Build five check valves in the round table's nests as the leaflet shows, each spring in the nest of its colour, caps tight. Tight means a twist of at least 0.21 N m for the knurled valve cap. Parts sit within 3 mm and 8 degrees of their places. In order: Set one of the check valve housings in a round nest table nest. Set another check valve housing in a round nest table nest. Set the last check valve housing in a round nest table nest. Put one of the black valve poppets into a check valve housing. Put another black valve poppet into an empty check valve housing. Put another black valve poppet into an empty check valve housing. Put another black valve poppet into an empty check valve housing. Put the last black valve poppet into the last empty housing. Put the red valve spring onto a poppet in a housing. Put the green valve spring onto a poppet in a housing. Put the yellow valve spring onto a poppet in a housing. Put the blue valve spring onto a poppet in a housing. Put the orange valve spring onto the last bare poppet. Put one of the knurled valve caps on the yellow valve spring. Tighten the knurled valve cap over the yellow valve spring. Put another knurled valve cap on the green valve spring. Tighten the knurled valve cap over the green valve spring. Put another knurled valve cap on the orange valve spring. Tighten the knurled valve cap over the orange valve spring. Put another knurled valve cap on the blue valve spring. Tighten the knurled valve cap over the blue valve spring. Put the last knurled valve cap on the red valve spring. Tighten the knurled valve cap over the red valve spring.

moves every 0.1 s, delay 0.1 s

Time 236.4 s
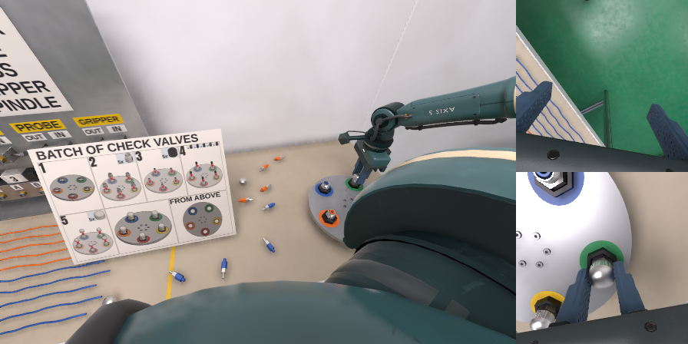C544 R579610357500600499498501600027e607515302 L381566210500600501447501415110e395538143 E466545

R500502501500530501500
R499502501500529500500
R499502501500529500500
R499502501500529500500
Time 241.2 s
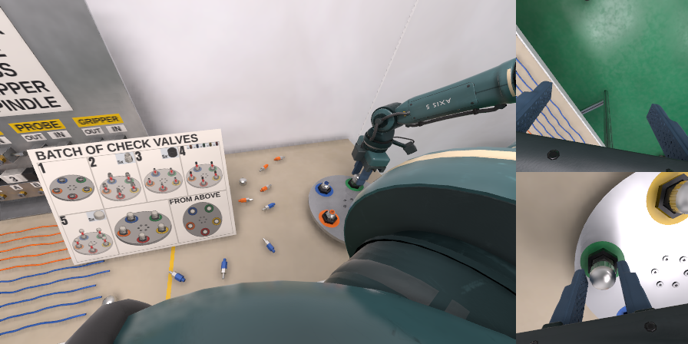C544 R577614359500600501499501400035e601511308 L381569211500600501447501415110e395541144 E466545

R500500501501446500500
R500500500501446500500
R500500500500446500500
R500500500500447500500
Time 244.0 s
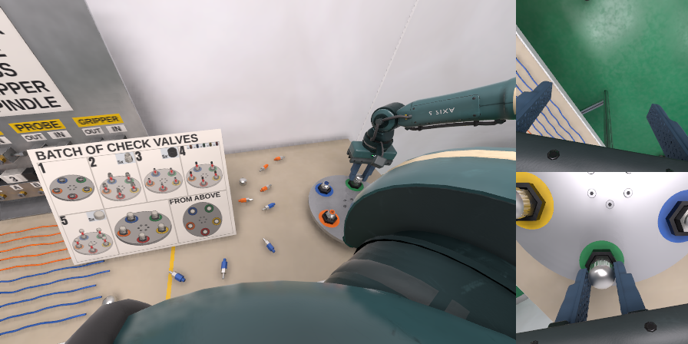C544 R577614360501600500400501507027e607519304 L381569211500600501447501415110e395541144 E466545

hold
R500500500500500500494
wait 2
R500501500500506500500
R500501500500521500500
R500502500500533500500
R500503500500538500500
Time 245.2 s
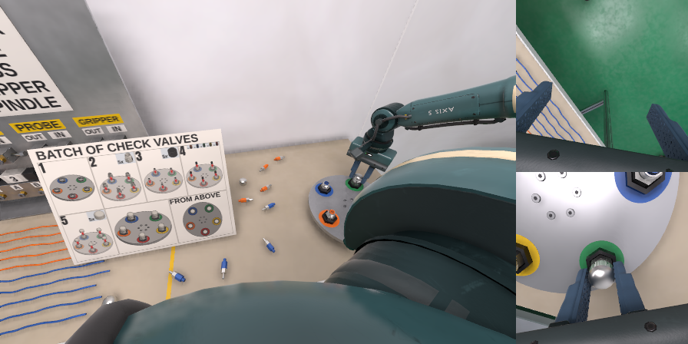C544 R578614360501600499424502565027e606518305 L381569211500600501447501415110e395541145 E466545

R499502500500538500500
R499502500500539500500
R499502501500539501500
R499502501500539501500
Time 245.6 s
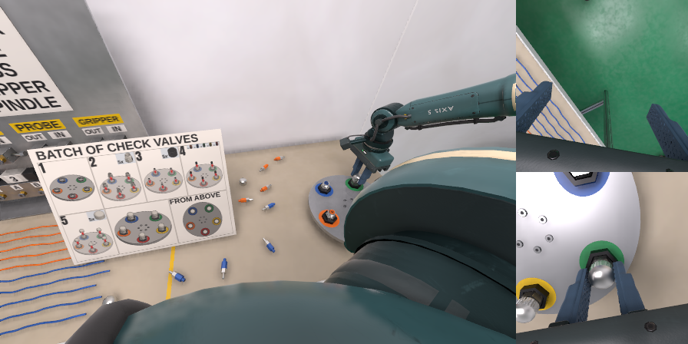C544 R579611357500600498480502598027e606513303 L381566210500600501447501415110e395538143 E466545

R499502501500538500500
R499502501500539500500
R499502501500539500500
R499503501501539500500
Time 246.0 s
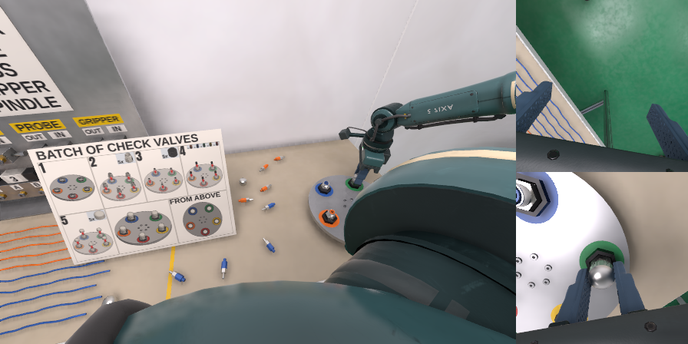C544 R579611357499600498537502593027e605513303 L381566210500600501447501415110e395538143 E466545

R499502501501539500500
R499502501500539501500
R500502502500539501500
R500502502500539500500
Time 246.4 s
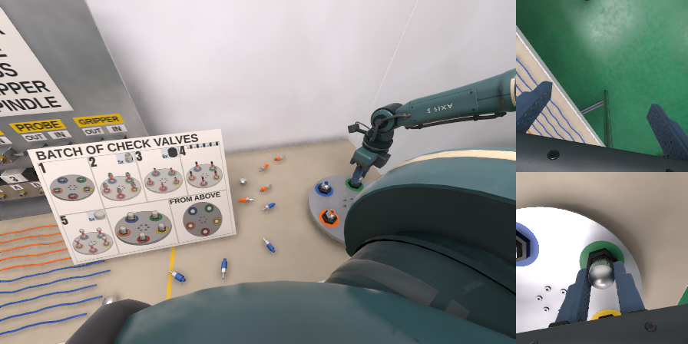C544 R579611357499600499582502557027e605511304 L381566210500600501447501415110e395538143 E466545

R500502502501539500500
R500502502501539500500
R500502502500539500500
R500502502500539500500
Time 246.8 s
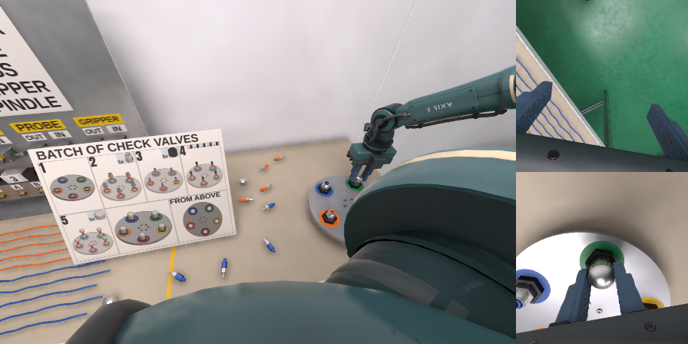C544 R578611357498600500600502503027e604510305 L381566210500600501447501415110e395538143 E466545

R500502502501539500500
R500502502501539500500
R500502502500540500500
R501502502500540500500
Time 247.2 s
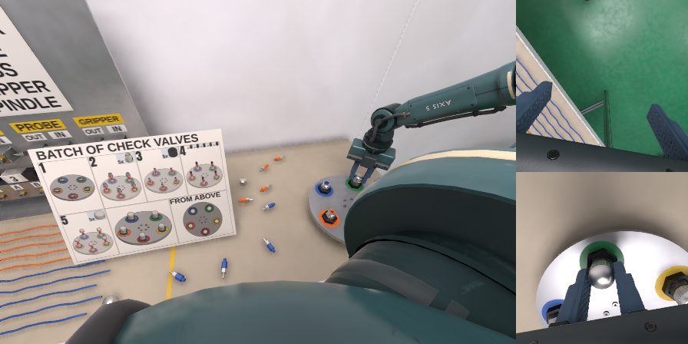C544 R578611357499600501585502447027e602508306 L381566210500600501447501415110e395538143 E466545

R501502501500539500500
R501502501501539500500
R501502501500539500500
R501502501500539500500
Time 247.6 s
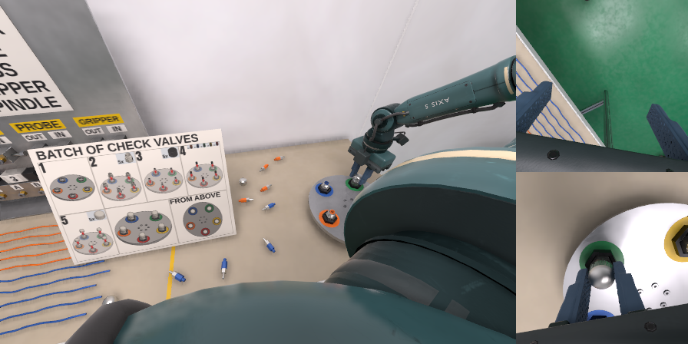C544 R577615359499600501542502409027e600510309 L381569211500600501447501415110e395541145 E466545

R501502501500539500500
R501502501500539500500
R501502501500539500500
R501502501500539500500
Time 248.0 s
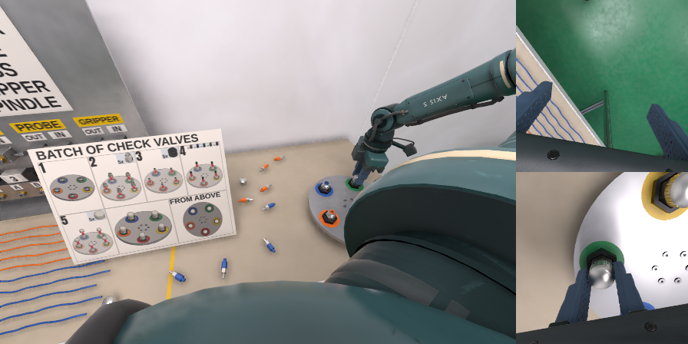C544 R577615360500600501485501401027e597507311 L381569211500600501447501415110e395541145 E466545

R501502501500533499500
R501502501500519499500
hold
hold
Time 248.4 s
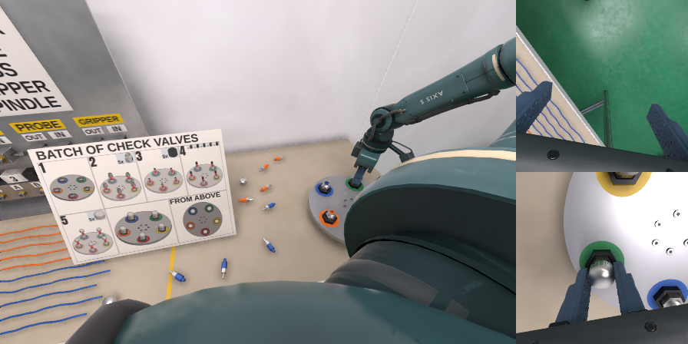C544 R577615360501600501444501417027e594505313 L381569211500600501447501415110e395541145 E466545

R500500500500500500500
hold
hold
hold
R500500500500500500515
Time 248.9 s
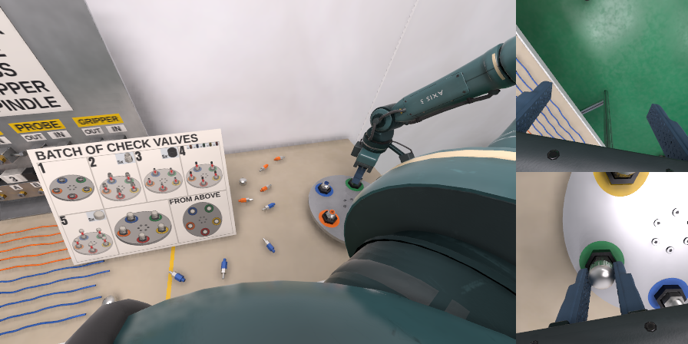C544 R577615360501600501443501418027e594505313 L381569211500600501447501415110e395541144 E466545

R500500500500500500508
hold
R501501500
hold
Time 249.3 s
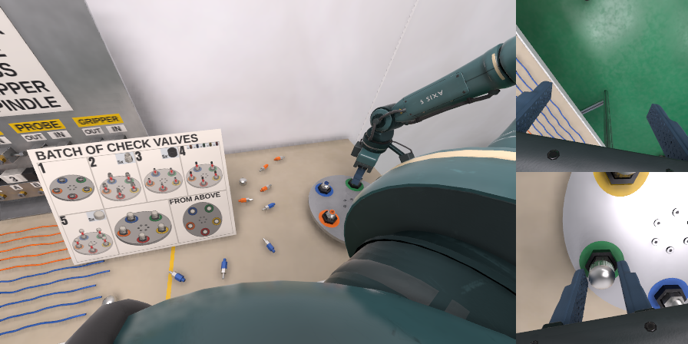C544 R577615360501600501443501418035e594505313 L381569211500600501447501415110e395541144 E466545

R501501500500486500500
R500500500500464500500
R500500500500450501500
R500500500500446500500
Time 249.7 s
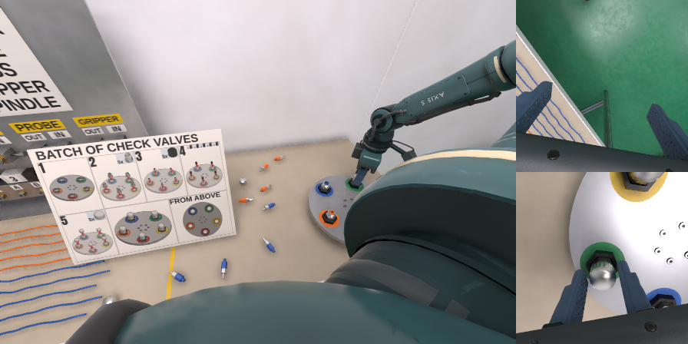C544 R577615359501600501456501410035e596506312 L381569211500600501447501415110e395541144 E466545

R500500501501447500500
R499500500500446500500
R499500500500446500500
R500501500500446500500
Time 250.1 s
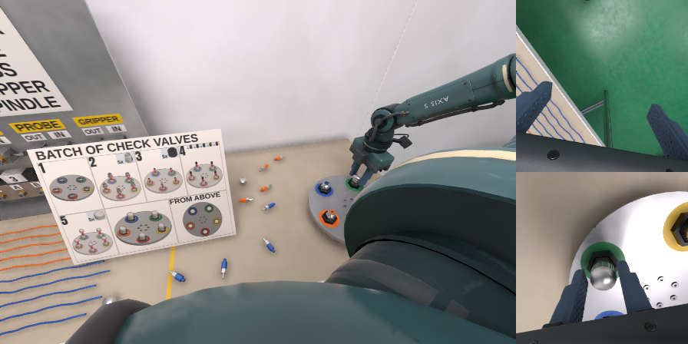C544 R577615359499600501543502410035e599510309 L381569211500600501447501415110e395541144 E466545

R501500500500446500500
R500500500500447500500
R500500500501447500500
R500500500500446500500
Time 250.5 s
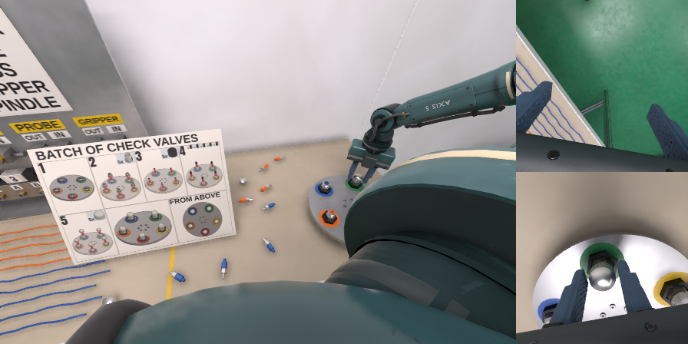C544 R577615359498600500595502469035e602512308 L381569211500600501447501415110e395541144 E466545

R500500500500446500500
R500500500500446500500
R500500500500446500500
R500500500500447500500
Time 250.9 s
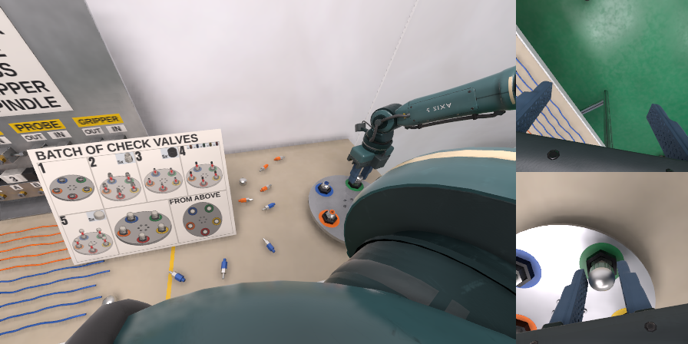C544 R577615359498600499588502548035e603514307 L381569211500600501447501415110e395541144 E466545

R500500500500447500500
R500500500500447500500
R500500500500447500500
R500500500500446500500
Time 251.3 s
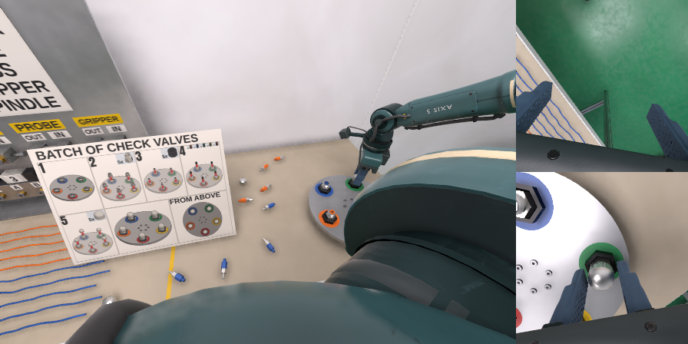C544 R577615359499600499527502596035e604516306 L381569211500600501447501415110e395541144 E466545

R500500500500446500500
R500500500500446500500
R500500500500446500500
R500500500500446500500
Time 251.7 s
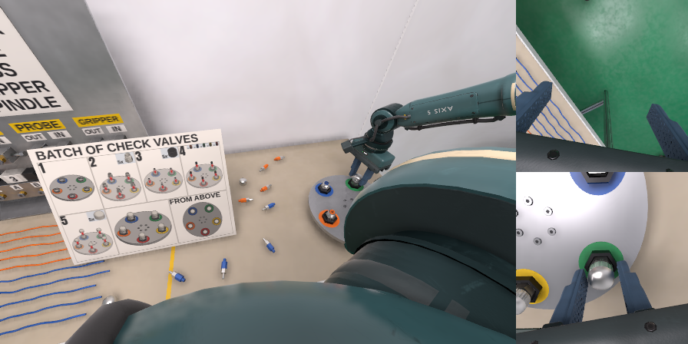C544 R577615360501600499449501586035e605517305 L381569211500600501447501415110e395541144 E466545

R500500500500447500500
R501500500500447500500
R501500500500460500500
R500500500500482500500
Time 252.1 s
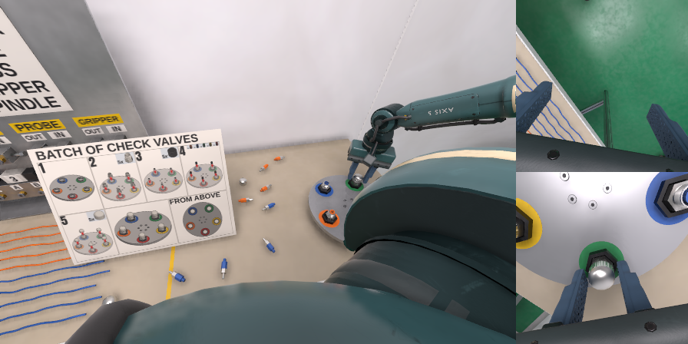C544 R577615360501600500403501522035e606518305 L381569211500600501447501415110e395541144 E466545

hold
hold
R500500500500500500488
hold
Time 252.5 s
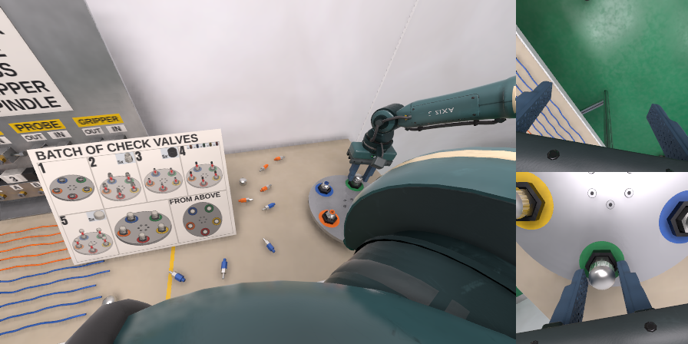C544 R577615360501600500400501506035e606518305 L381569211500600501447501415110e395541144 E466545

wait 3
R500500500500500500494
hold
hold
R500500500500504500500
R500501500500518500500
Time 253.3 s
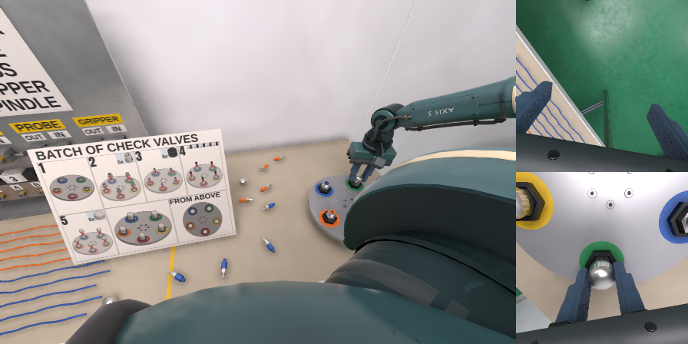C544 R577615360501600500400501506027e606518305 L381569211500600501447501415110e395541144 E466545

R500502500500532500500
R500503500500538500500
R500503500499539500500
R500502500499539500500
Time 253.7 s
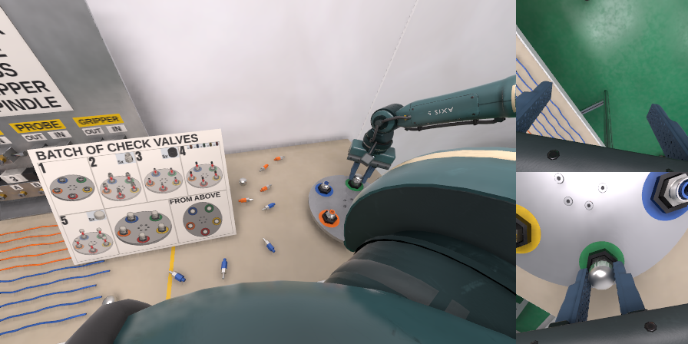C544 R579611358501600499411501545027e606514303 L381566210500600501447501415110e395538143 E466545

R500502500500539500500
R500503500500539500500
R500502500500539500500
R500502501500539500500
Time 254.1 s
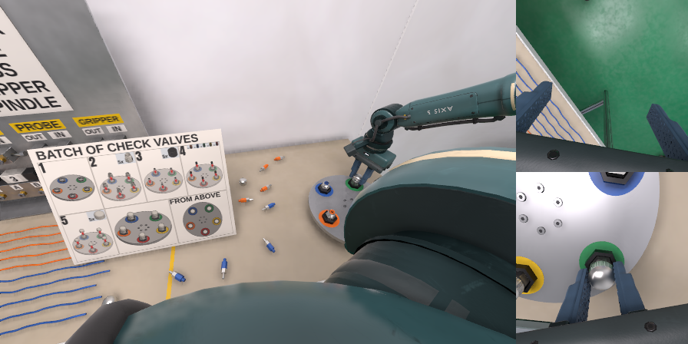C544 R578615360501600498449502586027e605517306 L381569211500600501447501415110e395541145 E466545

R500502501500539500500
R500503501500540501500
R500502501500540500500
R500502501500539500500
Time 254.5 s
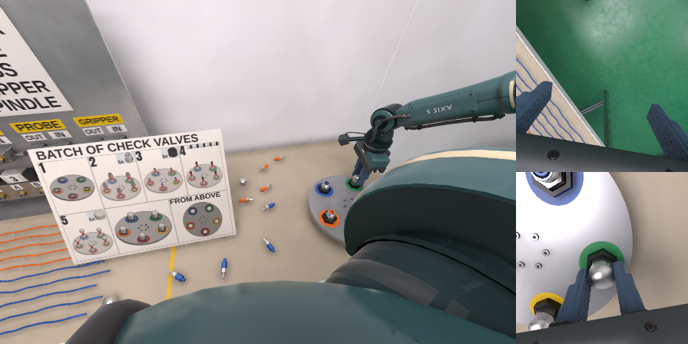C544 R579611357500600498499502600027e605512304 L381566210500600501447501415110e395538143 E466545

R500502501501538500500
R500502501501539500500
R500502501500539500500
R500502501500539500500
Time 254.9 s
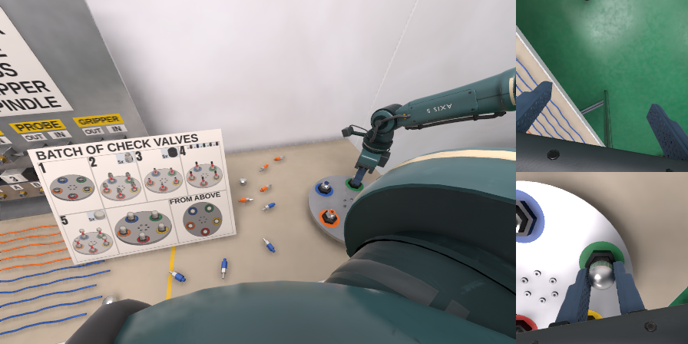C544 R579611357499600499560502580027e604511304 L381566210500600501447501415110e395538143 E466545

R500503501500540500500
R500502502500539500500
R500502502500539500500
R500502502501539500500
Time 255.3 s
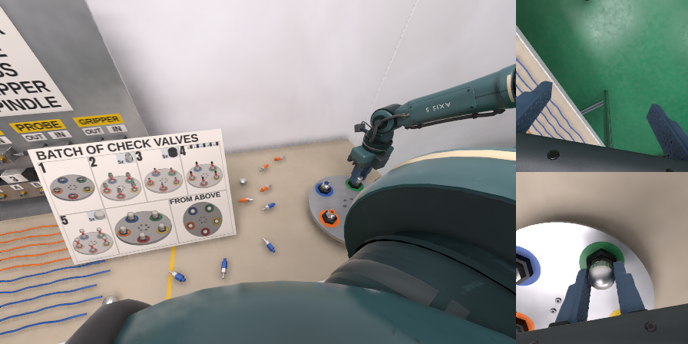C544 R579611357498600499594502534027e603510305 L381566210500600501447501415110e395538143 E466545

R500502502501539500500
R500502502500540500500
R500502502500539500500
R501502502501539500500
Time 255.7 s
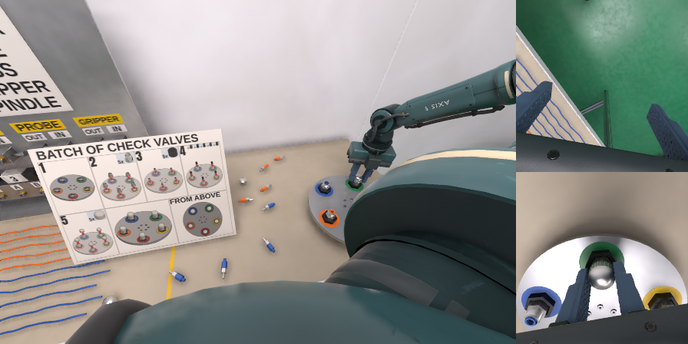C544 R578612357498600500597501476027e602508306 L381566210500600501447501415110e395538143 E466545

R501502502501539500500
R501502502500539500500
R501502501500539500500
R501502501500539500500
